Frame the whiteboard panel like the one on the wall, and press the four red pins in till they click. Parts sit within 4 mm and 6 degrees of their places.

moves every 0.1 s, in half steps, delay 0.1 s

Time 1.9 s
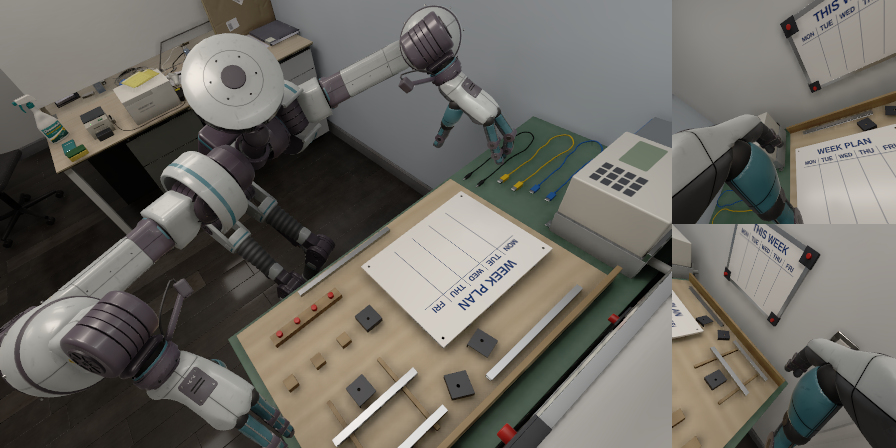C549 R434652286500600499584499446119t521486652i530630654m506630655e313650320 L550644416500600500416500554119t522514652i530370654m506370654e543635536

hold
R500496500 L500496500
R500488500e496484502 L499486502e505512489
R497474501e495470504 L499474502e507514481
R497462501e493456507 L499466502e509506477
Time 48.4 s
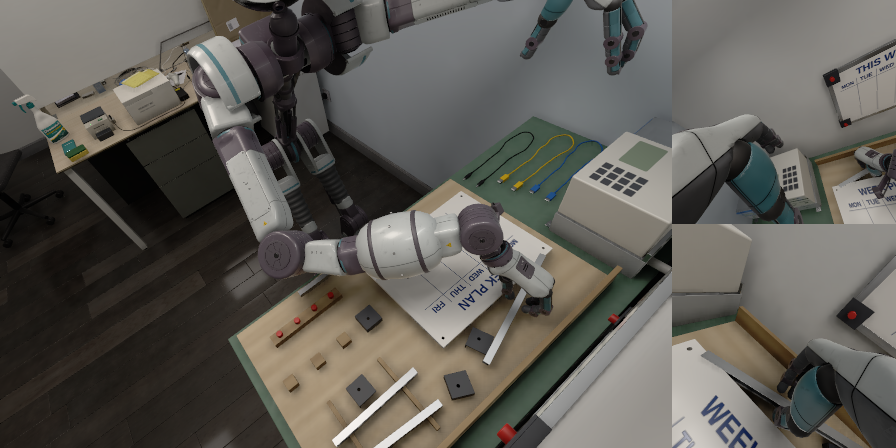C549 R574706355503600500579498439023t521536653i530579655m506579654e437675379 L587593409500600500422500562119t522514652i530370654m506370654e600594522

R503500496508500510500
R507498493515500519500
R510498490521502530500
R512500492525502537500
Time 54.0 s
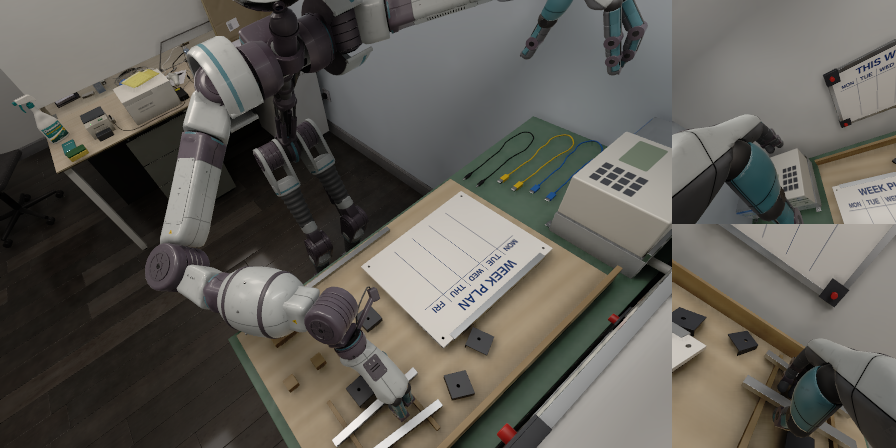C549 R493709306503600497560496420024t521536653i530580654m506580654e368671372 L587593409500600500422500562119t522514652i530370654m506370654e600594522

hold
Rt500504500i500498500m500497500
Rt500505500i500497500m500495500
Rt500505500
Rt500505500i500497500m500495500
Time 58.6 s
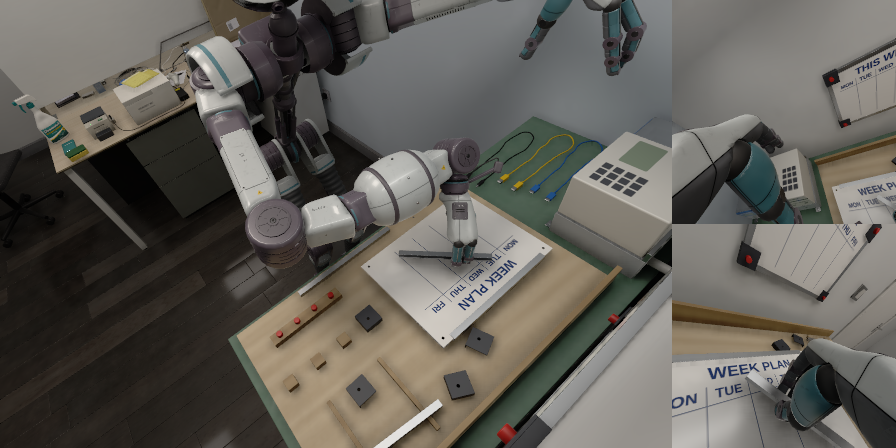C549 R545697385502600495487496401008t521544653i529574654m506573655e443640366 L587593409500600500422500563119t522514652i530370654m506370654e600594522

hold
R500500500
hold
hold
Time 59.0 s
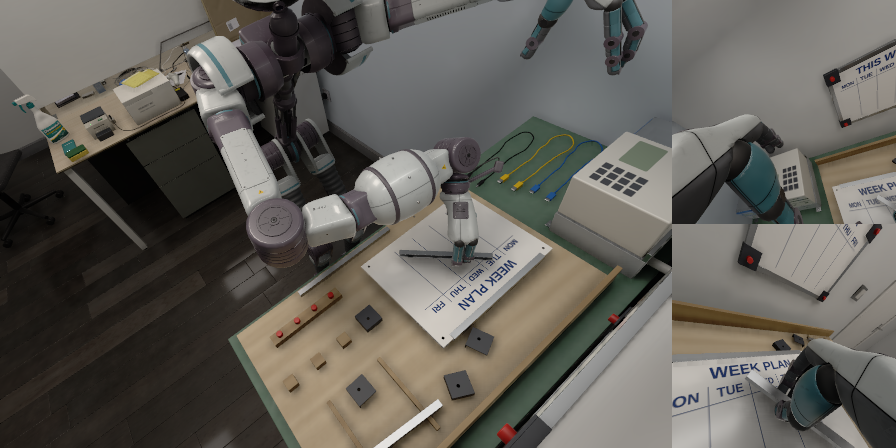C549 R546697385501600495487496401008t521544653i529574654m506573655e443640366 L587593409500600500422500562119t522514652i530370654m506370654e600594522

hold
R500510502502498502500e500492498
R500520502501494504500e504486499
R500524502501492506500e506482499
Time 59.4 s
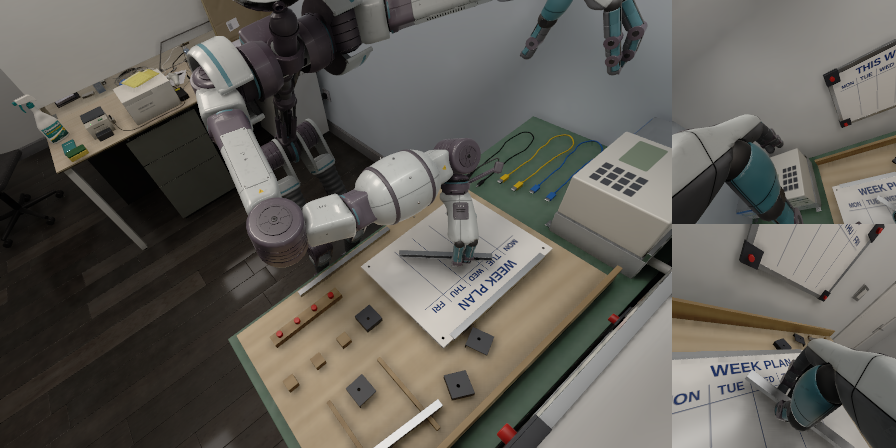C549 R546698386500600496488496401008t521544653i529574654m506573655e443639366 L587593409500600500422500562119t522514652i530370654m506370654e600594522

R502522502501492506500e508482500
R500516500e506480499
R500512500e504482499
Re502488498
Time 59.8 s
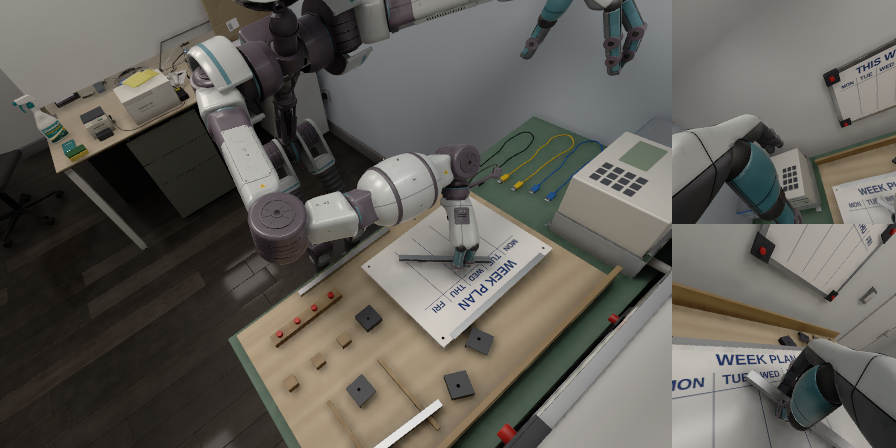C549 R546703386497600496493496400008t521544653i529574654m506573655e445636366 L587593409500600500422500562119t522514652i530370654m506370654e600594522

R500502500502500500500t500517494
hold
hold
hold
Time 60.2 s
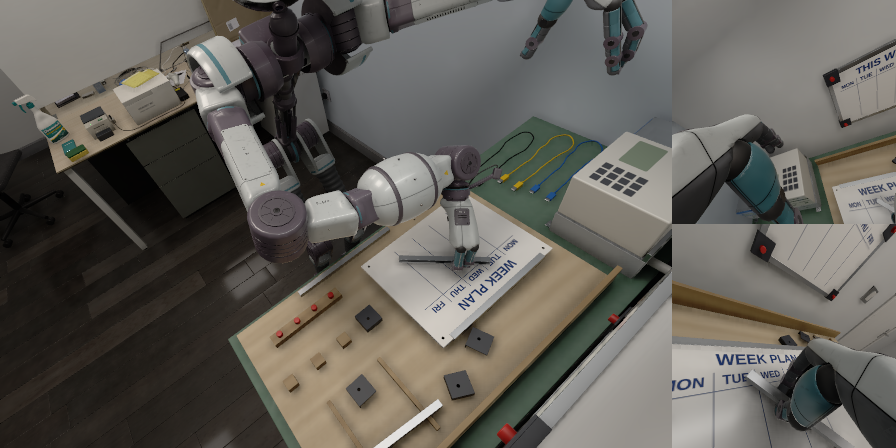C549 R546703386497600497493497400008t521544653i529573654m506573655e445634366 L587593409500600500422500562119t522514652i530370654m506370654e600594522

hold
R498498500
hold
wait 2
Rt500509497i500494498m500496498e502488498
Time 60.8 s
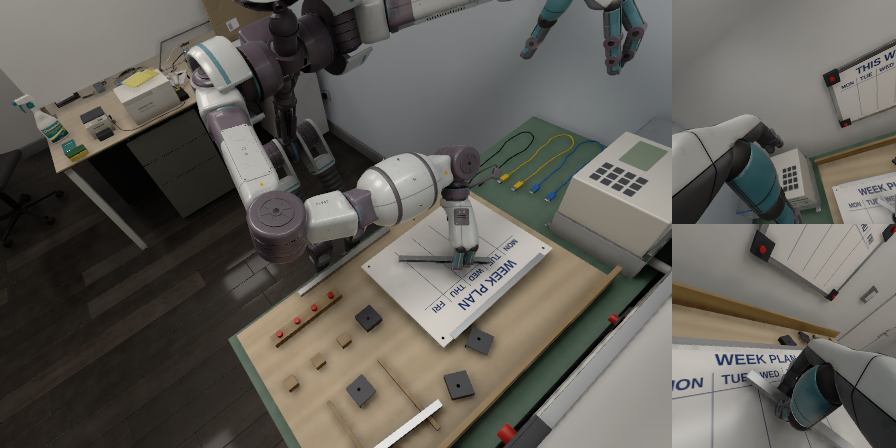C549 R545703386497600497493497400008t521544653i529573654m506573655e445634365 L587593409500600500422500562119t522514652i530370654m506370654e600594522

R500498500t500501500i500499500m500499500e504478499
R500496500t500499500i500501500m500501500
hold
Rt500500499i500501500m500501500
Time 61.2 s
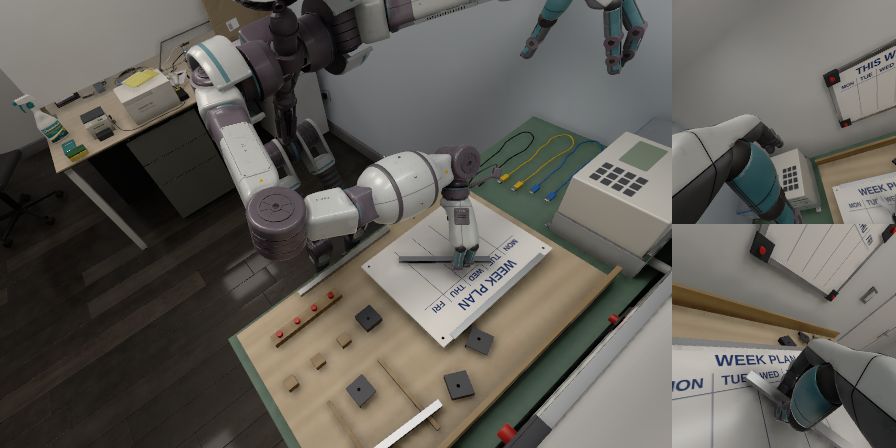C549 R545702386497600497493496400012t521542653i529575654m506574655e445632365 L587593409500600500422500562119t522514652i530370654m506370654e600593522

Rt500500499i500501500m500501500
Rt500495500i500505500m500505500
Rt500493500i500508500m500507499
Ri500506500m500505499
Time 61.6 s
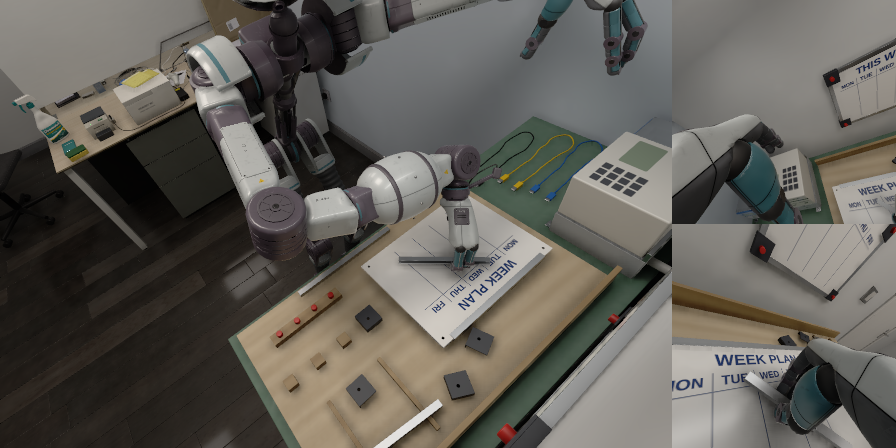C549 R545703386497600497493497400017t521540653i529578654m506577655e445632365 L587593409500600500422500562119t522514652i530370654m506370654e600593522

Rt501497500i501502500m500502500
R500496500i501499500
R500474500i500498500e503468496
R500450500500498500500e500452492
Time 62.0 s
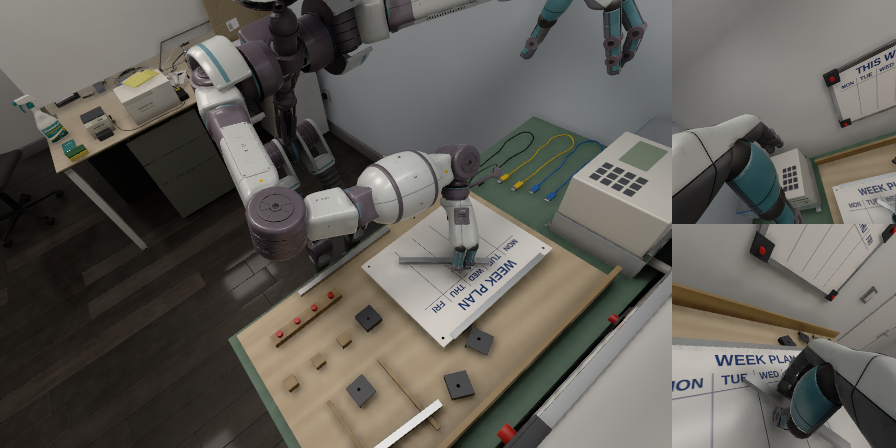C549 R545702386497600497493497400025t521535653i530581654m506581655e445632365 L587593409500600500422500562119t522514652i530370654m506370654e600593522

R498440500500484500500i500499500e484450487
R494454501500468500500e468460484
R494470499500452498500e451466479
R492494500502444500500e441478477
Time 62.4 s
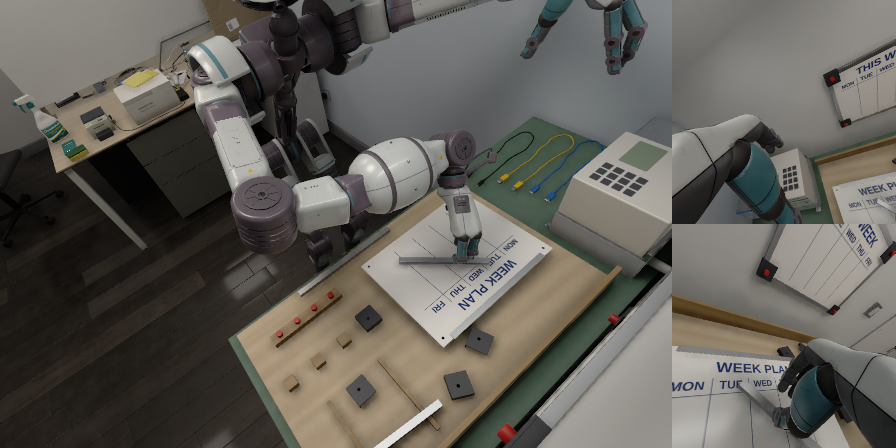C549 R545691386498600495509496400025t522535653i530580654m506581655e442622363 L587593410500600500422500562119t522514652i530370654m506370654e600594522

R492506500502440500500e435484477
R494504501502440498500e433484479
R492504500502440498500
R490506500502440498500e428492482
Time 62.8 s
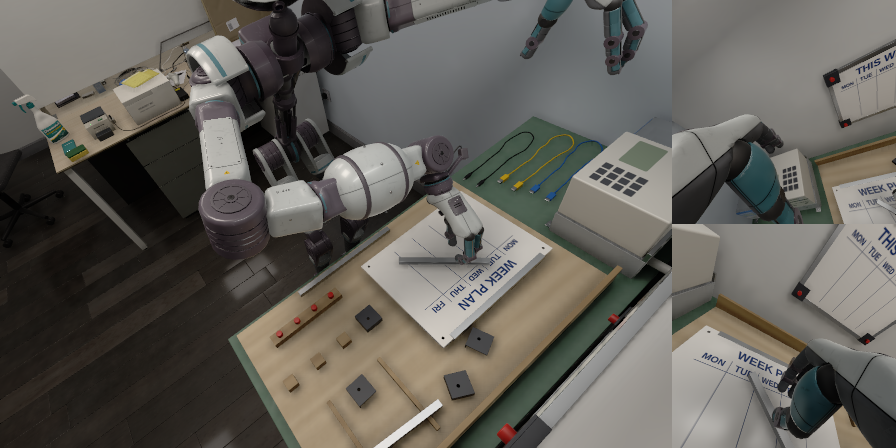C549 R543692386498600495549496413025t522535653i530580654m506581655e430617359 L587593409500600500422500563119t522514652i530370654m506370654e600593522

R492504500503440496500e430490485
R492506500503440496500e433492487
R490508500502440498500e437494490
R492502499502438498500e444488493
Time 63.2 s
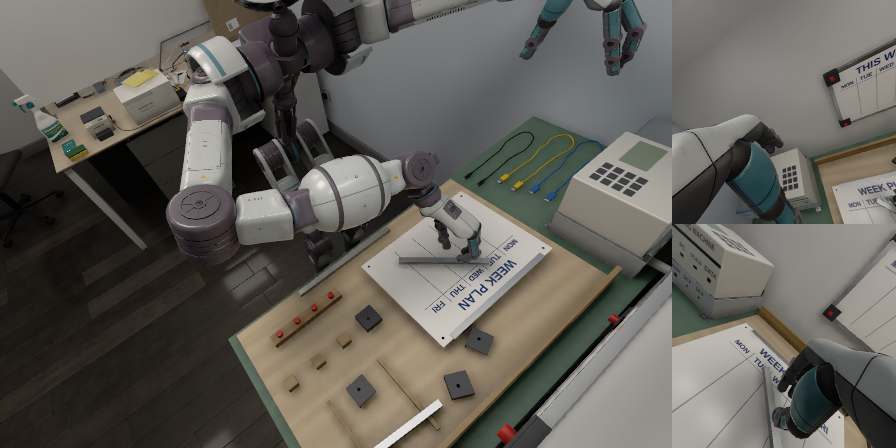C549 R542693386500600494581496442025t522535653i530580654m506581655e417615355 L587594409500600500422500562119t522514652i530370654m506370654e600594522

R494504501504440499500e452486495
R492508500504440499500
R494504499502440498500
R493504497502440500500e484472499
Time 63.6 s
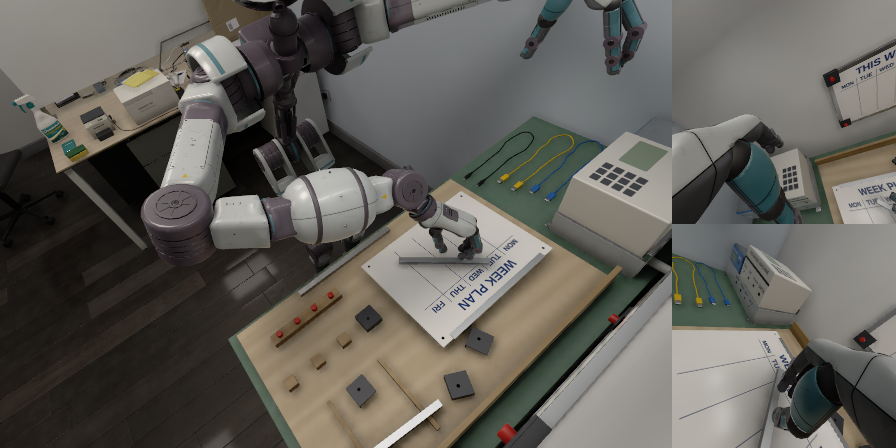C549 R540694387501600495598498482025t522535653i530580654m506581655e407612354 L587593409500600500422500562119t522514652i530370654m506370654e600594522

R494504499504444501500e494470501
R494504497504446501500
R496504497502448498500
R494508499502448500500e498538498
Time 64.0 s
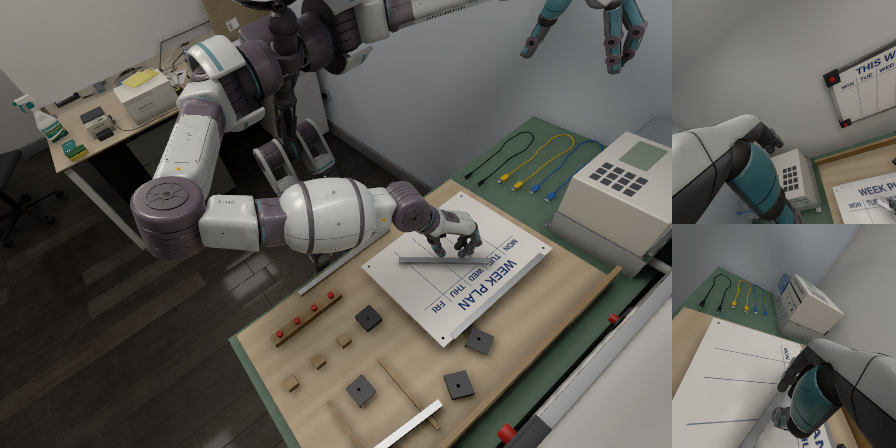C549 R539694387502600496597500523025t522535653i530580654m506581655e405607354 L587593409500600500422500562119t522514652i530370654m506370654e600593522

R494508499502446500500
R494506499502444502500
R494504501502442502500
R493504503502440502500e532540504
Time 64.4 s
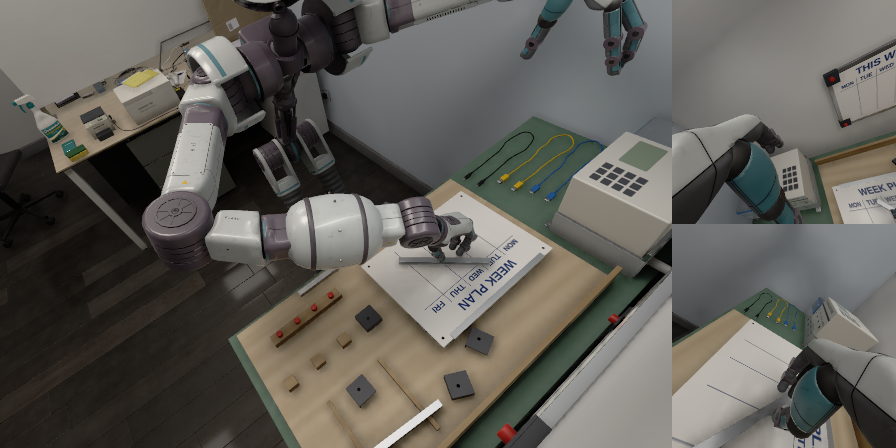C549 R537696387502600497581500559025t522535653i530580654m506581655e406616354 L587593409500600500422500563119t522514652i530370654m506370654e600594522

R495506503502438502500
R496504501500440502500
R494506501500440502500e551518510
R494506501500440502500
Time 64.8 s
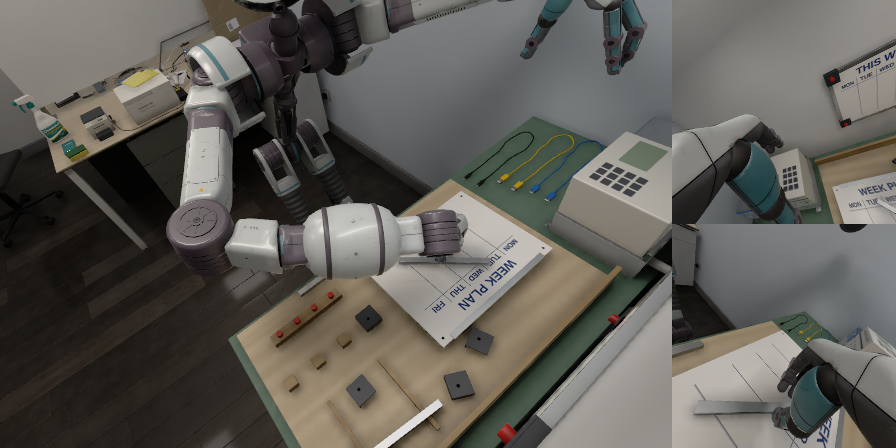C549 R536697387502600498548501588025t522535653i530580654m506581655e413624355 L587593409500600500422500562119t522514652i530370654m506370654e600594522

R496504501499446504500
R496506501499458504500e547504509
R498502500500472502500
hold
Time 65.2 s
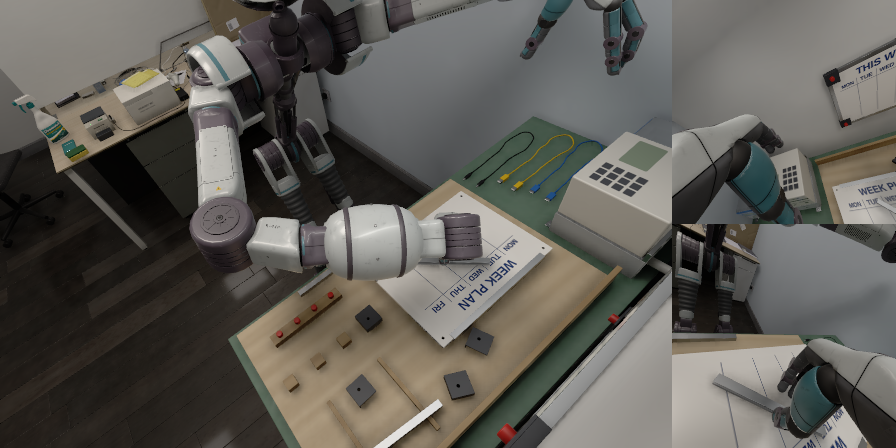C549 R535697387502600499515501599025t522535653i530580654m506581655e422626357 L587593409500600500422500562119t522514652i530370654m506370654e600594522

hold
R498502500498500502500
hold
hold
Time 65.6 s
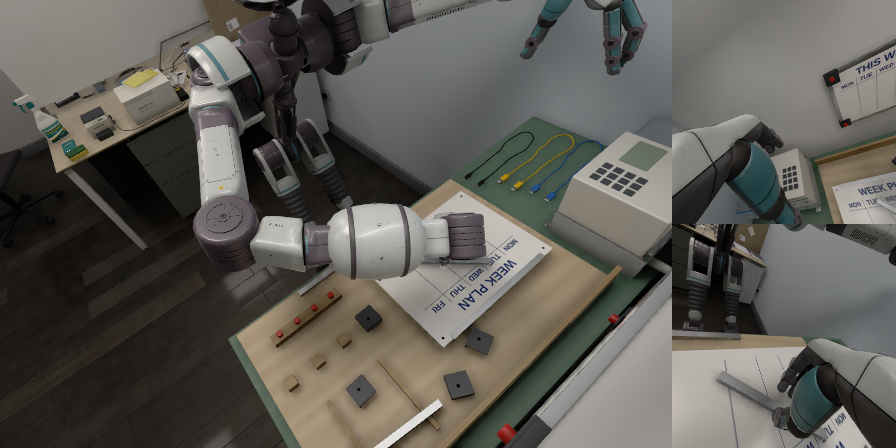C549 R534698387501600499512501599025t522535653i530580654m506581655e424626358 L587593409500600500422500562119t522514652i530370654m506370654e600594522

R500516498500498502500
R498530498500494502500
R498534498
R500526498
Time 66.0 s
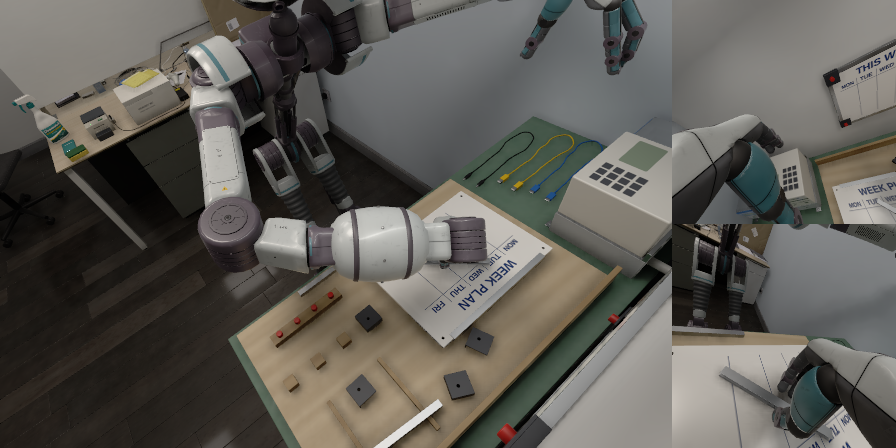C549 R534702387500600498509502600025t522535653i530580654m506581655e425628358 L587593409500600500422500562119t522514652i530370654m506370654e600594522

R502516500
hold
Rm500499500
Rt500506499i500496499m500497499
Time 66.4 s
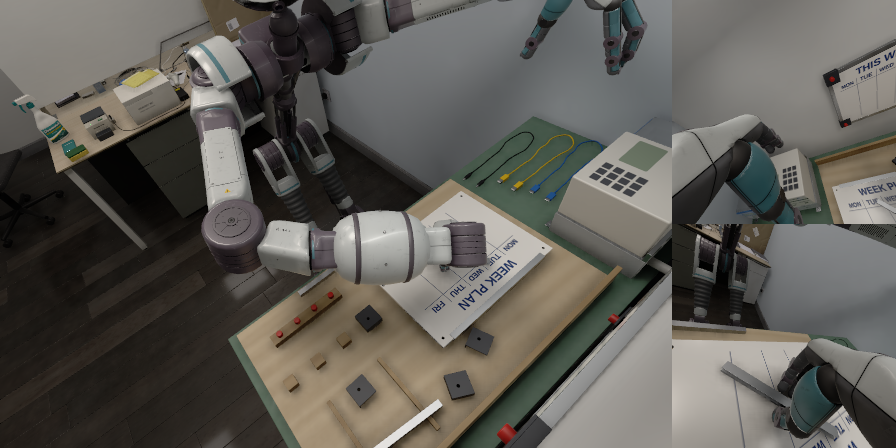C549 R534704387500600498509502600025t522535653i530580654m506581655e426630359 L587593409500600500422500562119t522514652i530370654m506370654e600594522

Rt501512497i500493498m500496498
Rt501513497i500492498m500495498
Rt501510498i500494499
Rt500506499
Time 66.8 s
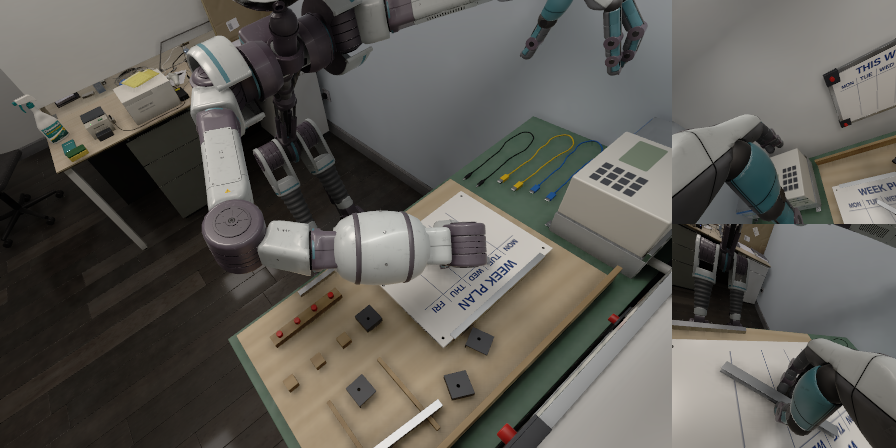C549 R534704387500600498509502600012t522543651i530575653m506576653e426630359 L587593409500600500422500562119t522514652i530370654m506370654e600594522

Ri499494499m500497500
Rt500507498i499493498m500496500
Rt501508498
Rt501509498
Ri500493498m501496499
Rt501510497
hold
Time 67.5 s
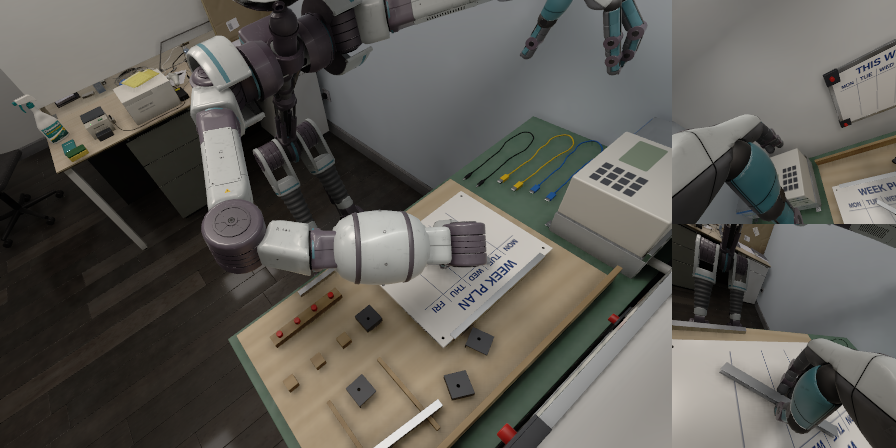C549 R534704387500600498509502600011t522543652i529574654m506575654e426630358 L587593409500600500422500562119t522514652i530370654m506370654e600594522

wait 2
R500492500
R500484500e498486498
R500480500
R500484502t500502500i500498500
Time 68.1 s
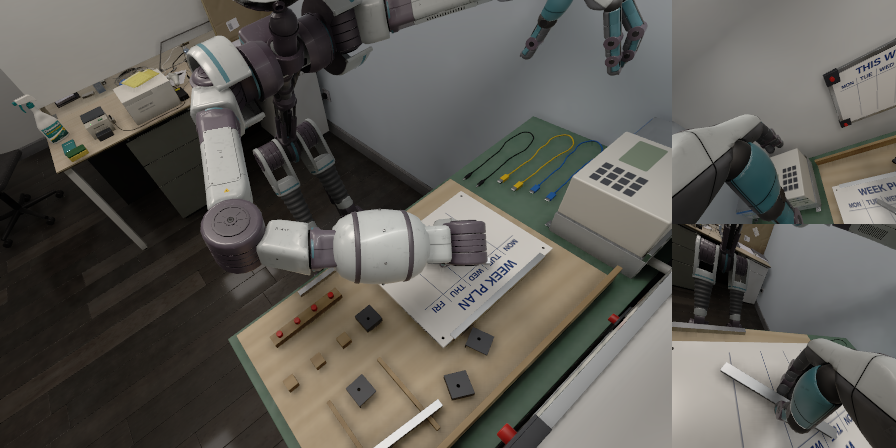C549 R534702387500600498509502600003t522548651i529571653m506573653e426629358 L587593409500600500422500562119t522514652i530370654m506370654e600594522

Rt500498501i500501501
Rt500499501i500500501
R500500500t499493503i500503502m499500502
Rt499497503i500500502m499498502
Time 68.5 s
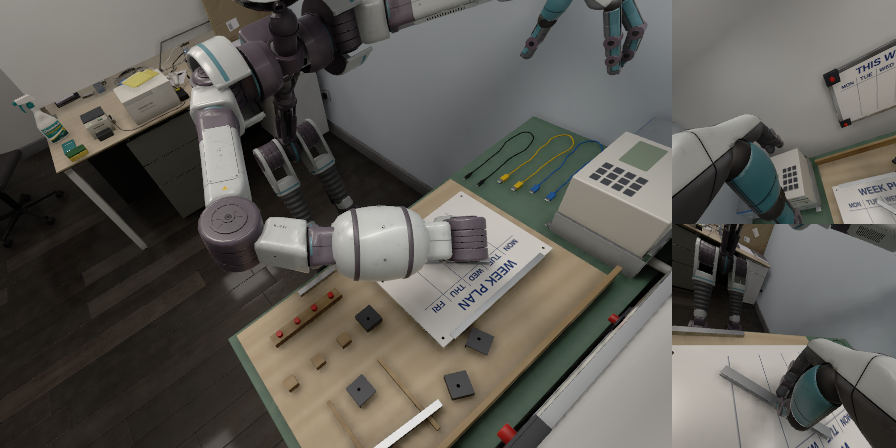C549 R534700387500600498509502600000t522550650i529569653m506572653e426627358 L587593409500600500422500562119t522514652i530370654m506370654e600594522

Ri500498501m500497501
Rt500503501i500495500m500495500
Rt500501500i500498500m500500499
Rt500495500i500505500m500505500
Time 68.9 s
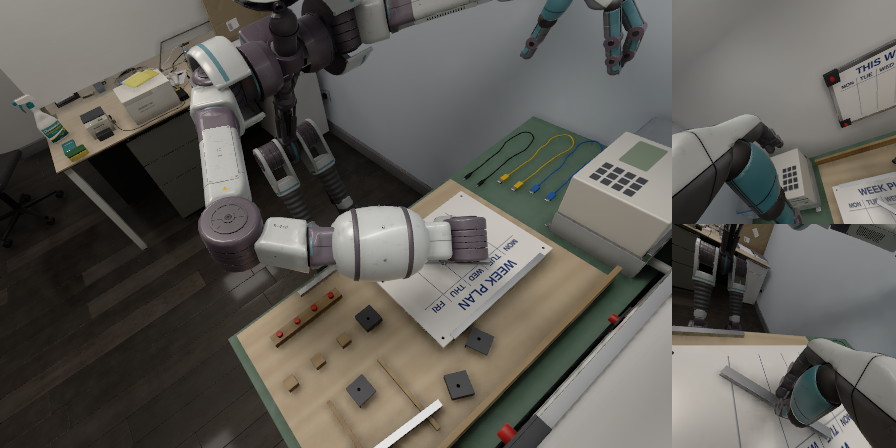C549 R534700387500600498509502600001t522547653i529568655m506569655e426627358 L587593409500600500422500562119t522514652i530370654m506370654e600594522

Rt500491500i500510500m500509500
R500500502t500489500i500512500m500511501
Rm500507500
R502502502m500504500
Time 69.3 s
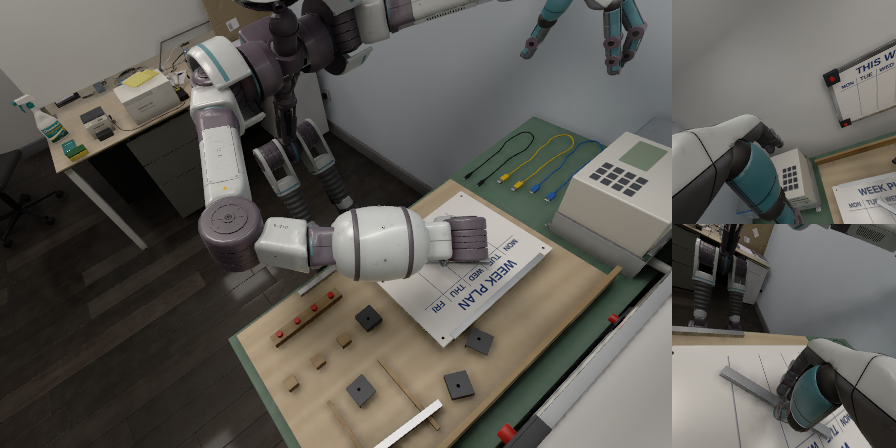C549 R534700387500600498509502600016t522540653i529576655m506576655e426627358 L587593409500600500422500562119t522514652i530370654m506370654e600594522

hold
hold
hold
hold
hold
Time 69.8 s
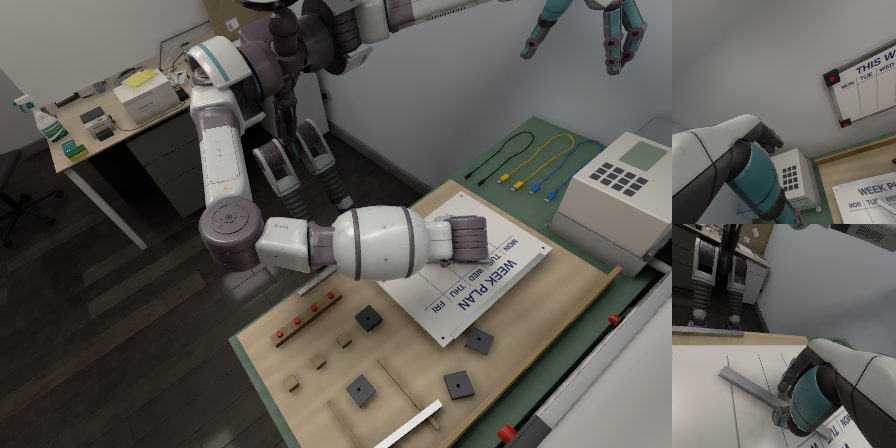C549 R535701387500600498509502600024t522536653i529580655m506580655e426628358 L587593409500600500422500562119t522514652i530370654m506370654e600594522

hold
R500510500
R500520500
R500522500
R500516500
R500510500
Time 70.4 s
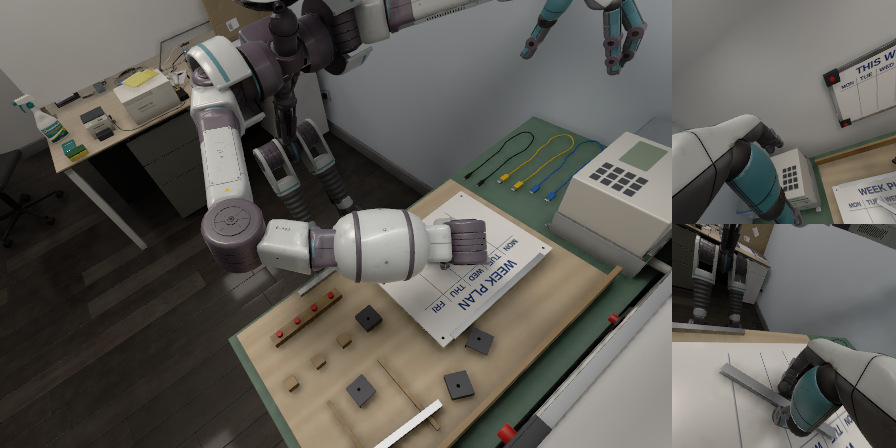C549 R535703387500600498509502600024t522536653i529580655m506580655e426629358 L587593409500600500422500562119t522514652i530370654m506370654e600594522

hold
hold
Ri501500500
hold
hold
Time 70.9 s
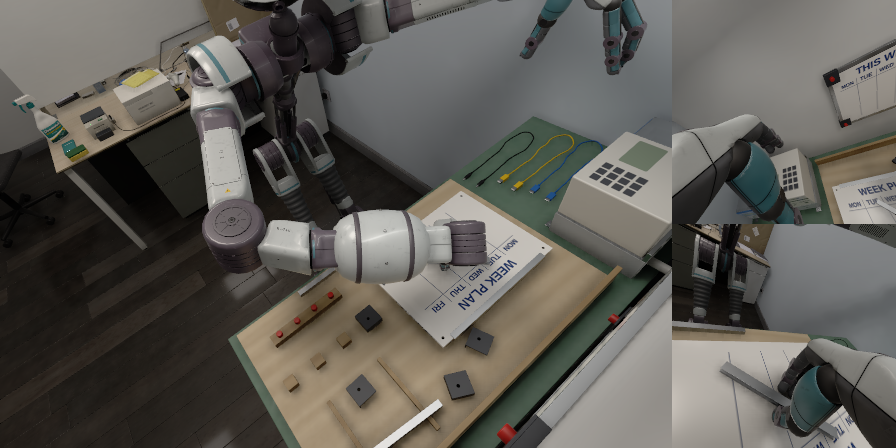C549 R535704387500600498509502600024t522536653i529580655m506580655e426630359 L587593410500600500422500562119t522514652i530370654m506370654e600594522

Rt499502500i500499500m500499500
Rt500505500i500495500m500495500
Rt500506500
Rt500506500i500495500m500495500
Rt500506500i500494500m500495500
Rt500506500i500495500m500495500
